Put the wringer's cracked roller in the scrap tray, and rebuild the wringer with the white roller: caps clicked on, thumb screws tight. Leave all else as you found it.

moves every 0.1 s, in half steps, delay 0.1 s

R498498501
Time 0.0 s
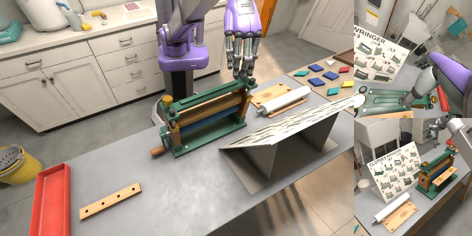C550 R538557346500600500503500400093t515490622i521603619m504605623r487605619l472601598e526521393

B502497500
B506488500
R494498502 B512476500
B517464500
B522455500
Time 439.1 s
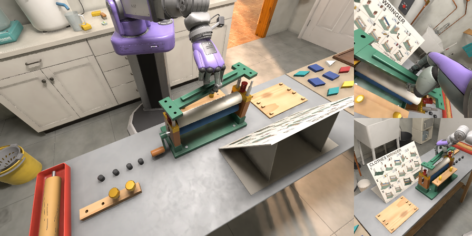C550 R521581352495600495540497408029t512525622i524568623m509571623r492528564l483531556e494536399

R498486501t506534486i497479494m497484494
R500486500t506532487i497480495
Rt506532487m498486494
Rt506531488i497481495m499486495
Rt505530488m499487495
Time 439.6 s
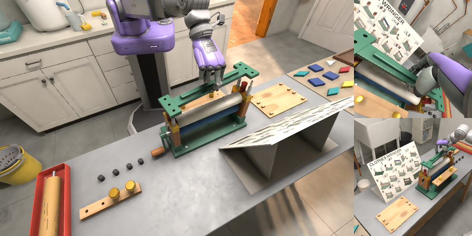C550 R521580352495600495540498408030t514524622i524568624m507570623r492528564l483531556e494535399

hold
Rt504530489
Rt504529489i498481495m499488496
hold
hold
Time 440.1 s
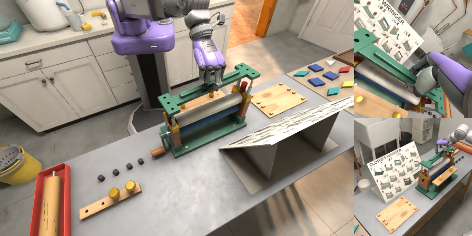C550 R521580352495600495540497408030t515524622i523568623m507570623r492528564l483531556e494535399

hold
R499494503
R497496503498502501500
R497496503
R497496503498502501500
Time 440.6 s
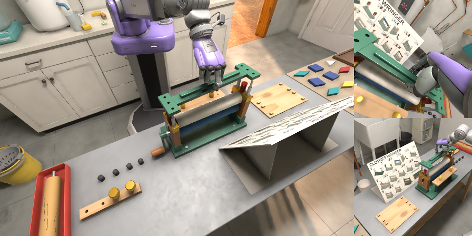C550 R521580352495600495540497408030t515524622i523568623m507570623r492528564l483531556e494535399

R499496503500504500500i498482496
R499498503
R498498501498502501500
R498496501498502501500
R497496503
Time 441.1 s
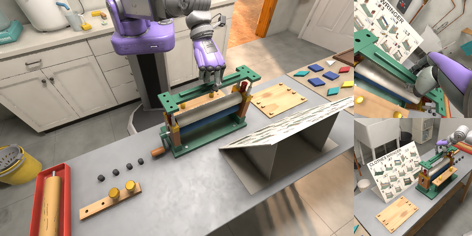C550 R521581352494600494537497407030t515524622i523569624m507570623r492528564l483531556e495536400

R497496503500502500500
hold
hold
hold
R498496501
